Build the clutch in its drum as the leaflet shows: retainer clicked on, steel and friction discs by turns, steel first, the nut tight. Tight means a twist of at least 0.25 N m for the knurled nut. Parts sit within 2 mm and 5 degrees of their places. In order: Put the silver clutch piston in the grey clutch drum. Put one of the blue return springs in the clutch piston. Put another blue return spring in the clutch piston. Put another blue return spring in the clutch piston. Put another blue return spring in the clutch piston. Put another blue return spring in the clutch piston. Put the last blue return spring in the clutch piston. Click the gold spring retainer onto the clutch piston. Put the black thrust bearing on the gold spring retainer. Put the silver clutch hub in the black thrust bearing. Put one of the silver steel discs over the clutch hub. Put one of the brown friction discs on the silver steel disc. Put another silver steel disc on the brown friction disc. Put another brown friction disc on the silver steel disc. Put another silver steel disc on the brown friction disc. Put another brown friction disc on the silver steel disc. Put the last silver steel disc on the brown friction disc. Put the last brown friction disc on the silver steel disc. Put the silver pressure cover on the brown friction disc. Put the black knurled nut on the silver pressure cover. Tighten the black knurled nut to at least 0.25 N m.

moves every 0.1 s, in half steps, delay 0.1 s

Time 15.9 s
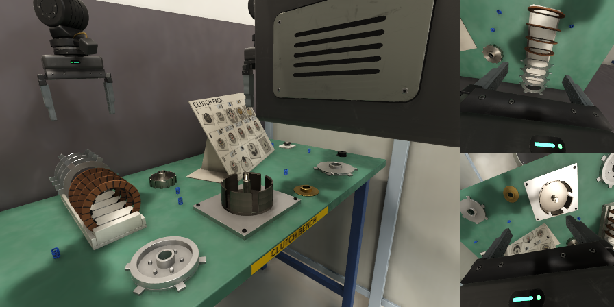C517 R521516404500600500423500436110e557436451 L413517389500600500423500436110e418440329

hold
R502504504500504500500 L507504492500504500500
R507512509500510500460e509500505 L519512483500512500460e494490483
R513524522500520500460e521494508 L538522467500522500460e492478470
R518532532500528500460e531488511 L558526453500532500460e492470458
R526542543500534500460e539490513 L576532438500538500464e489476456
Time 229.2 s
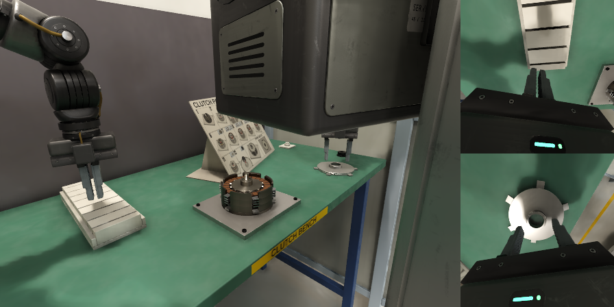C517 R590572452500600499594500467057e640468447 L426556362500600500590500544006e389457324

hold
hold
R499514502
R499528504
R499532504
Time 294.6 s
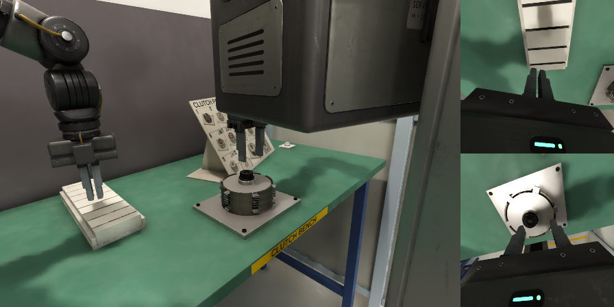C517 R509550393500600500577500564050e544453438 L426556361500600500590500544006e389456324

R494544492e484532489
R500532500
R500516500
R500508500
hold
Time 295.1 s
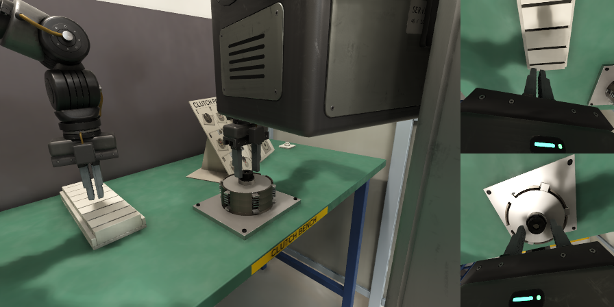C517 R507558392500600500577500564050e539460435 L426556362500600500590500544006e389456324

hold
hold
hold
hold
R498504499
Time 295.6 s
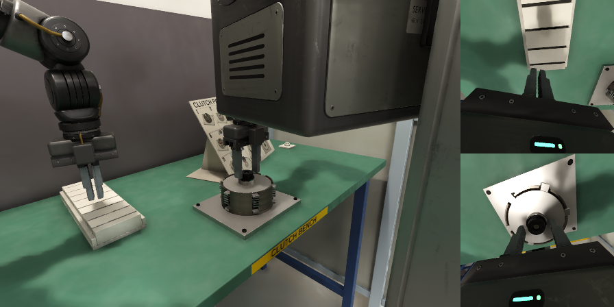C517 R507558392500600500577500564050e539461435 L426556361500600500590500544006e389456324

R498508499
R498512499
R498510499
hold
R500502500
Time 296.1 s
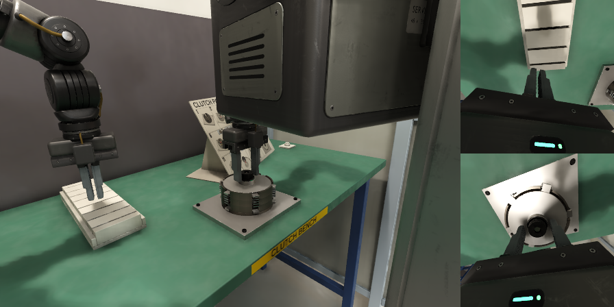C517 R507560392500600500577500564050e538462435 L426556361500600500590500544006e389456324

R500500500500500500460
R500500500500500500460
R500500500500500500460
hold
R501500498500500500461
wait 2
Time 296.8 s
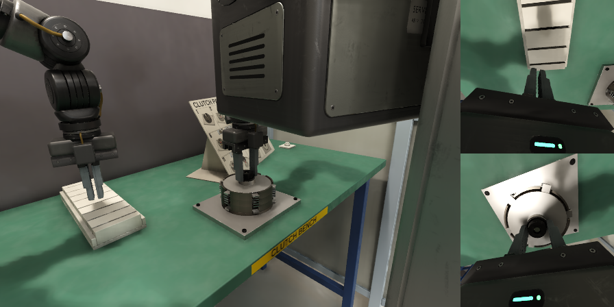C517 R507560392500600500577500564039e538463435 L426556362500600500590500544006e389456324

R501500498500510500500
R501500498500522500500
R498500499500534500500
R498500499500540500500
R498500499500540500500
R501500498500538500500
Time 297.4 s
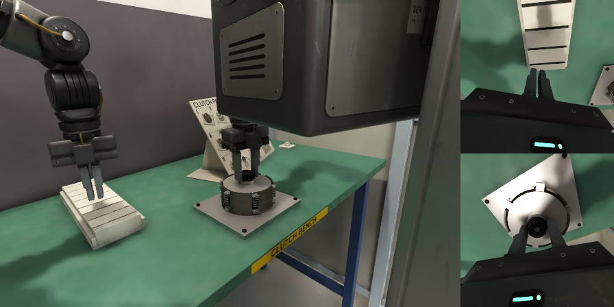C517 R507560392500600500587500549040e538464435 L426556361500600500590500544006e389456324

R501500498500534500500
R501500498500528500500
R500500500500522500500
R499500502500520500500
R500500500500516500500
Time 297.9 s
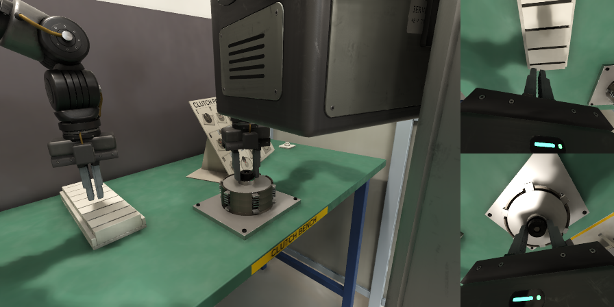C517 R507560391500600500597500524039e539465435 L426556361500600500590500544006e389456324

R500500500500514500500
hold
hold
R500500500500504500500
hold
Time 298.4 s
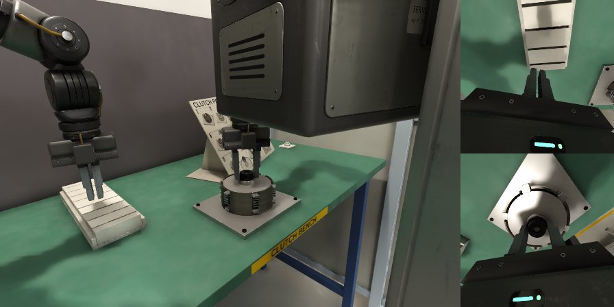C517 R507560391500600500599500516039e539466435 L426556361500600500590500544006e389456324

hold
hold
R500500500500504500500
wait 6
R498500499500502500514
R498500499500502500513
